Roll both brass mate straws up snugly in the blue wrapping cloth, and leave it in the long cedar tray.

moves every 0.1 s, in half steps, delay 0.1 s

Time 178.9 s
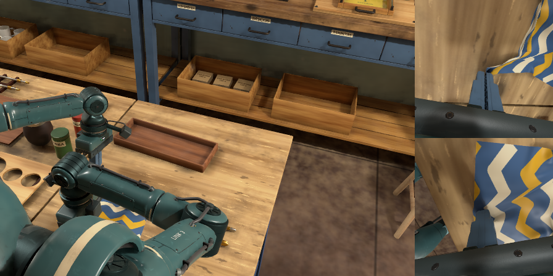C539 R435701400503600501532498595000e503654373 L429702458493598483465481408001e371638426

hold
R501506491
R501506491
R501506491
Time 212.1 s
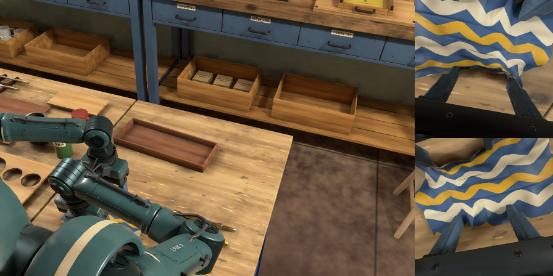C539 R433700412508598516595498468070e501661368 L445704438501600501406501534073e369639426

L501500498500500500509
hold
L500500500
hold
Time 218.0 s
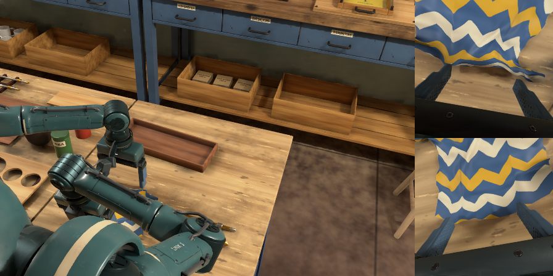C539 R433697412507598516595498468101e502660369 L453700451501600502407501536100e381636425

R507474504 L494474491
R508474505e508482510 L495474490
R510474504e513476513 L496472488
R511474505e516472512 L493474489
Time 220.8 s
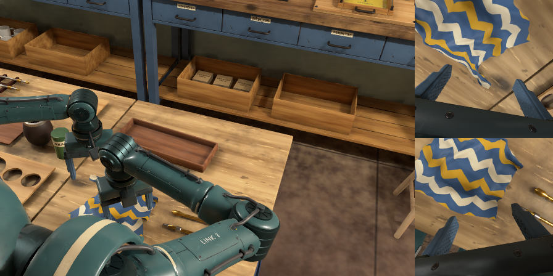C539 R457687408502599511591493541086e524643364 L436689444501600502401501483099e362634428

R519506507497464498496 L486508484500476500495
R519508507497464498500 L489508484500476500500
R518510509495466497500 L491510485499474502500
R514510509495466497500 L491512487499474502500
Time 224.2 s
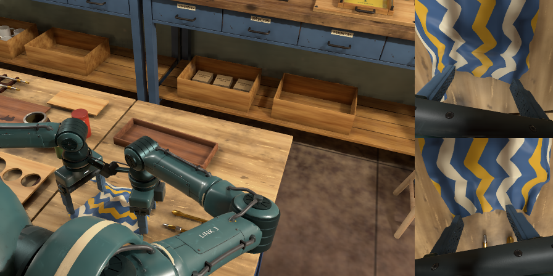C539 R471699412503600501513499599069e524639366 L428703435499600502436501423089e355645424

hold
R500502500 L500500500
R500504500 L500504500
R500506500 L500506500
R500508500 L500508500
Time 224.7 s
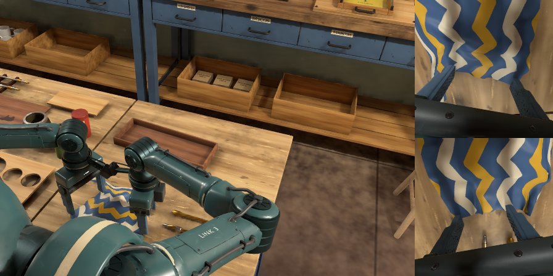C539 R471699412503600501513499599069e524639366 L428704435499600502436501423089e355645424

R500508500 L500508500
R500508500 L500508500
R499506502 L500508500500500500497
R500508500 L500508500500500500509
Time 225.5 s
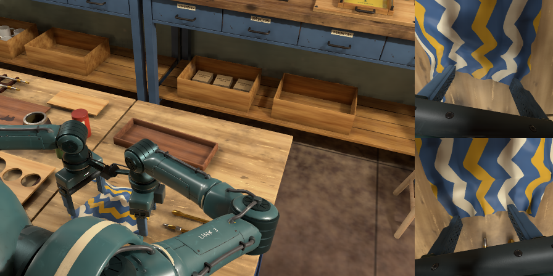C539 R471701412503600501514499599074e524640366 L428704435500600502437501422088e355646423

R502508494500506500500 L491508499500494500505
R503506495500506500504 L491508499500494500500
R503506495498506499508 L489508498499494502497
R502508494498504499500 L489506498501492503500
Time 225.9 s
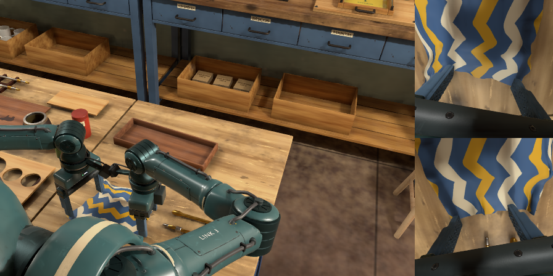C539 R471701411503600501518499598078e524640365 L427704435500600502441501420092e354646423

R502508494500504500503 L489508498502492501503
R503506492500506500500 L488508497500492500500
R504508493498506499504 L488508497499492502500
R503508495498506499500 L487508499499492502500
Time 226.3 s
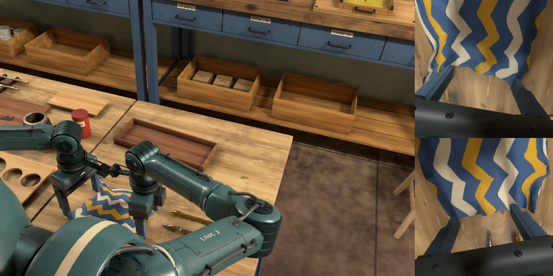C539 R471701410503600501521499598084e525641364 L425704434500600502445501416093e352646423

R504506493498506499503 L487508499500492500504
R503508492498506499500 L487506499500490500500
R503508492500506500504 L487508499499490502500
R503508492 L488508500502492501500
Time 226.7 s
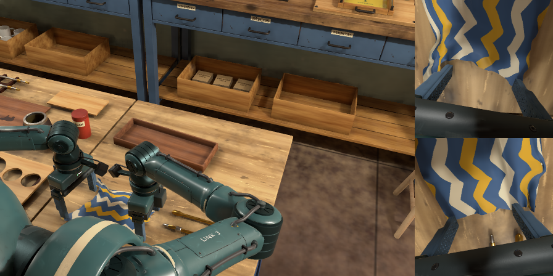C539 R471701410503600501525499597091e525641364 L423705434499600502451501413097e350646422

R504506493498504499504 L488506500502492501504
R504506493498506499500 L488506497502492501500
R504508493498506499503 L488508497500492500500
R504508493 L489508498500494500500
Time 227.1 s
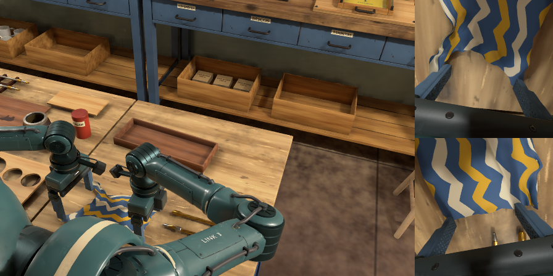C539 R471701409503600501528499596098e526641363 L421705434499600502456501410100e348646422

R504506493498504499503 L489508498500494500503
R503506492 L488506500502494501500
R504508493498504499503 L488508500502494501500
R503508495498504499500 L489508498502494501500
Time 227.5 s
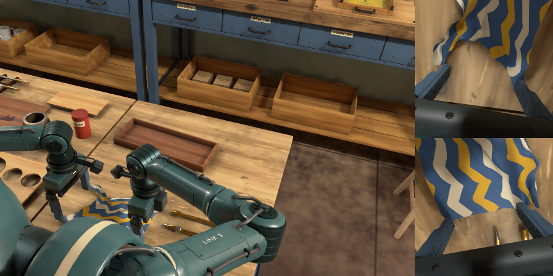C539 R471701408503600501530499595103e527641362 L419705433499600501460501408103e346647421

R503506495 L489508498502496501504
R503506495498502499500 L491506499502496501500
R504508493498504499504 L491508499
L491508499503498499500
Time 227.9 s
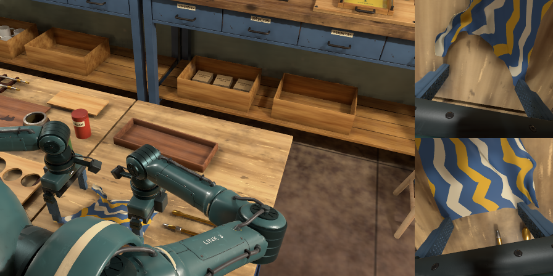C539 R472701407503600500532499595107e527641362 L417705433499600501464500407107e345647421

R503506495 L493506500502498501500
hold
L497508501
R504508498
hold
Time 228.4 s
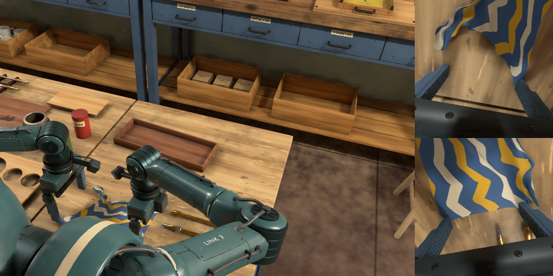C539 R472701407503600500533499595107e527641361 L417705433499600501465500406107e344647421

hold
L497500501
L497494501503500499497
L502484501
L506478502500500500495
L509474501500502500500
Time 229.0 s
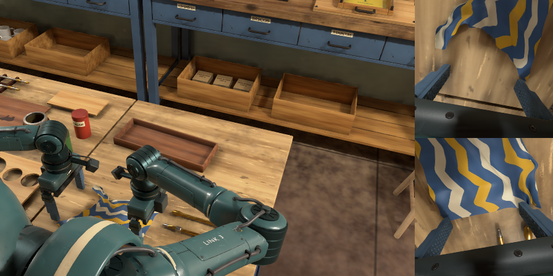C539 R472701407503600500533499595107e527641361 L416703433499600502465501406104e344646421

L510474499500502500496
L513472499
L516472501
L521472501
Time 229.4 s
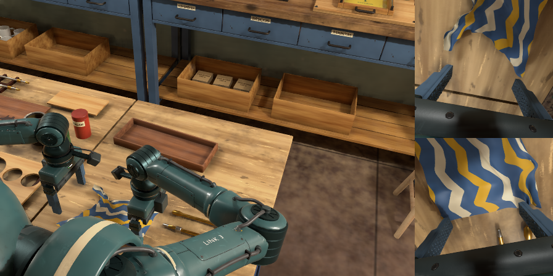C539 R472701407503600500533499594107e527641361 L418698433499600502464501407097e346644422

L523472501500500500495
L524476503
L527478503
L525482502
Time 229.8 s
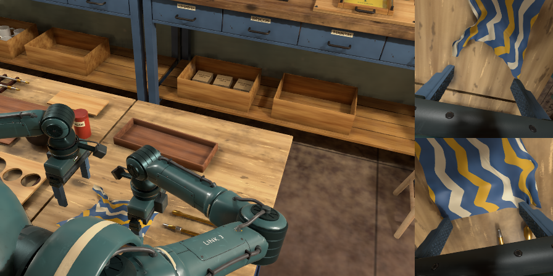C539 R472701407503600500533499594107e527641361 L423692433499600502464502407092e350642424

L521484501
L512492500
L504498500500500500503
hold
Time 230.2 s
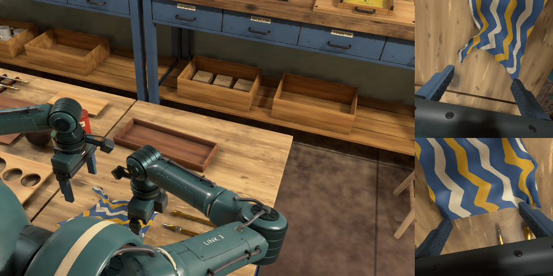C539 R472701407503600500533499594107e527641361 L427688433499600502464502407092e355641425

L502500501500500500496
hold
hold
L499502502
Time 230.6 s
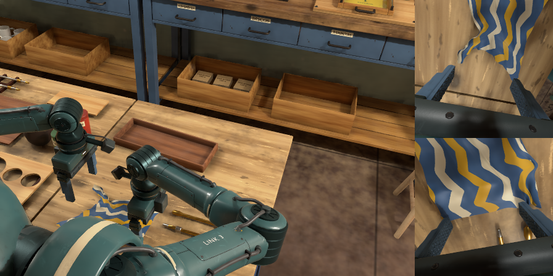C539 R472701407503600500533499594107e527641361 L427688433499600502464502407090e355641425

hold
hold
L500504496500506500500
L498506492500510500500
L498510489500514500500
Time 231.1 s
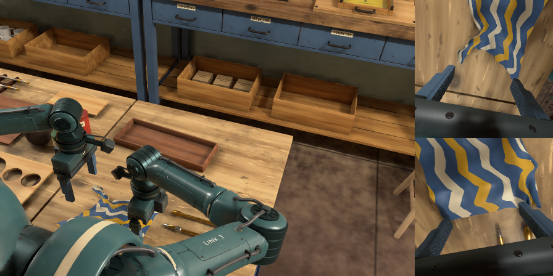C539 R472701407503600500533499594107e527641361 L427689433499600502463502407090e355641425

L499512487500516500500
L500514486500518500500
L499514487500520500500
L499516487500522500500
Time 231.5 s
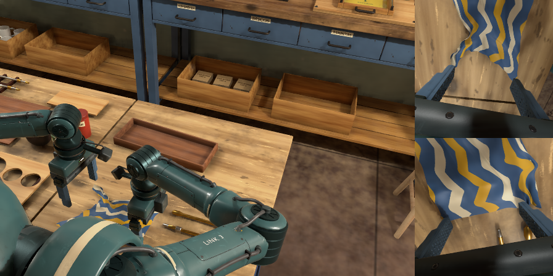C539 R472701407503600500533499594107e527641361 L427691431499600502453502412090e354642425

L499516487500522500500
L500518488500522500500
L499520490500524500500
L499522490500524500500
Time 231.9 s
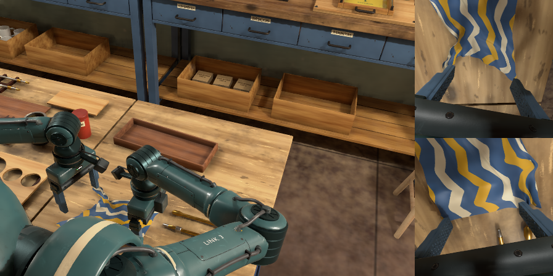C539 R472701407503600500533499594107e527641361 L427694428500600503439502421090e353643424

L498522492500522500500
L500522496500520500500
L499520497500520500500
L499520497499520502500
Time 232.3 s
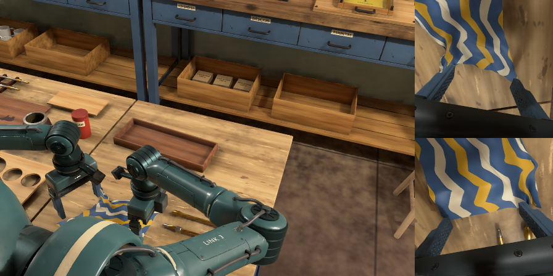C539 R472701407503600500533499594107e527641361 L427699427500600503427502432090e353645423

L501518498500518500500
L501516498500514500500
L498512499500512500500
L500508500
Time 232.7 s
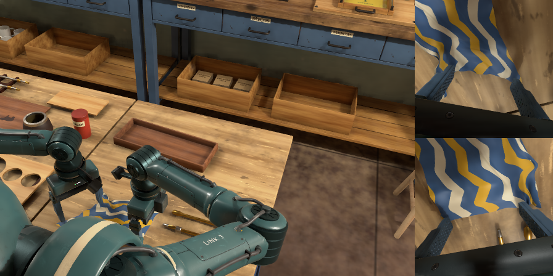C539 R472701407503600500533499594107e527641361 L427703426500600503419502442090e353646423

hold
hold
hold
L500502500
L500506500
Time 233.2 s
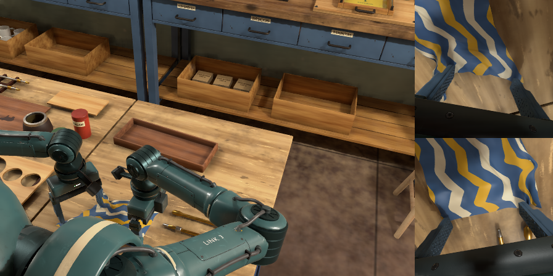C539 R472701407503600500533499594107e527641361 L427704426500600502417502444090e353646423

L500508500
L500510500
L502510501500500500497
hold
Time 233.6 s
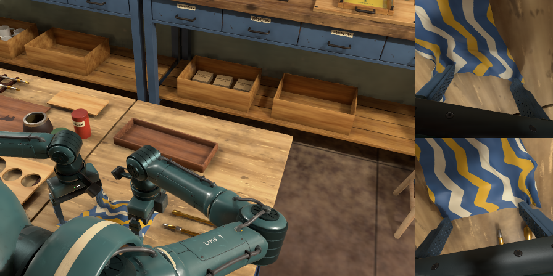C539 R472701407503600500533499594108e527641361 L427704426500600502417501444090e353646423

L500510500
hold
L500508500
hold
L500508500500500500505
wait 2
